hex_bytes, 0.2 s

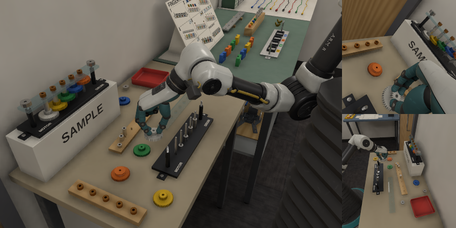R -48 496 605, -4 100 -2, -100 -5 -4, 11, tips 15 31 124, 23 57 125, 6 58 125, -10 43 56, -22 42 51. Base. Camera 608, 0 59 81, 100 0 0

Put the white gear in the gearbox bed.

7E96C37F87FC80378DFFF800800800800800800800800800800800800800800800800800800
